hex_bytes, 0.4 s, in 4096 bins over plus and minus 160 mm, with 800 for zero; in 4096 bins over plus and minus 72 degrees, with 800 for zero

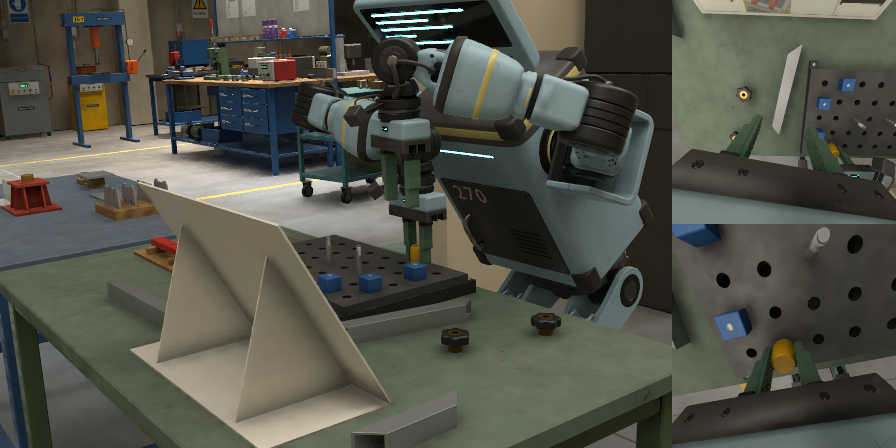R 135 401 1469, 0 100 0, -57 0 82, 29. L 90 244 1248, 0 100 0, -40 0 92, 60. Base. Camera 465, -1 22 98, 100 5 0

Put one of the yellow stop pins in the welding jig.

801805873800800800FFF800800800800800800741800800800
